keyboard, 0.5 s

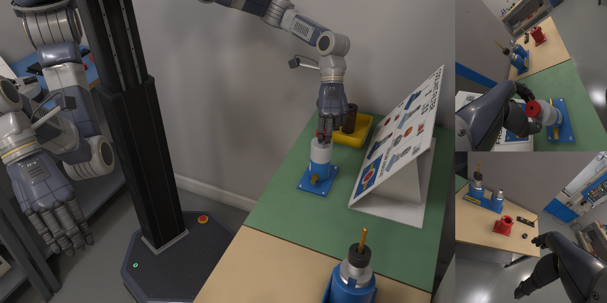R -311 508 457, 0 100 0, 65 0 -76, 96, tips 15 -12 123, 21 106 124, 4 106 125, -13 107 122, -28 104 102. L 220 663 884, 0 100 1, 13 -1 99, 47, tips 15 -15 124, 24 -77 125, 6 -78 125, -10 -40 64, -22 -40 58. Base. Camera 838, -5 63 78, 100 7 0

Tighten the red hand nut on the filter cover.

L> r1 q51 x1 ring 0 0 1 little 0 1 1
